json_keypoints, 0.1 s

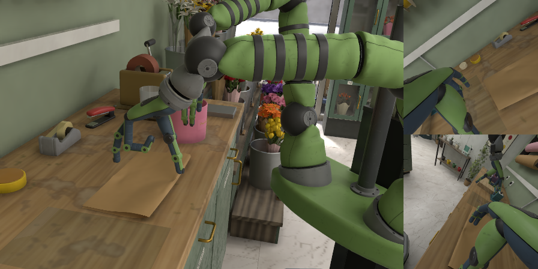R 472 -246 1064, 0 -1 -100, 71 70 0, 104, tips 15 -18 143, 23 100 144, 6 100 144. L 724 -19 1068, 1 -2 -100, -68 73 -2, 82, tips 15 26 141, 15 -109 144, 6 -34 81. Camera 1045 641 1426, -52 -77 -37, -84 54 6
{"right": {"points": [472.0, -245.2, 1183.9, 428.1, -289.1, 1064.1, 516.5, -202.5, 1063.8], "thumb": [14.7, -18.5, 143.3], "index": [23.3, 100.3, 143.9], "middle": [6.0, 100.3, 143.7]}, "left": {"points": [722.9, -16.5, 1188.1, 689.4, 18.9, 1067.1, 758.9, -56.0, 1069.2], "thumb": [15.1, 26.1, 141.3], "index": [15.3, -108.6, 143.9], "middle": [6.4, -33.5, 80.7]}}

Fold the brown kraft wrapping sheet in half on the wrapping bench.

{"right": {"points": [464.3, -246.2, 1191.1, 419.7, -290.1, 1071.4, 508.2, -203.3, 1070.8], "thumb": [14.8, -18.6, 143.3], "index": [23.4, 100.1, 143.9], "middle": [6.1, 100.8, 143.7]}, "left": {"points": [721.9, -3.2, 1192.5, 688.0, 32.3, 1071.6, 757.5, -42.5, 1073.3], "middle": [6.4, -33.5, 80.9]}}
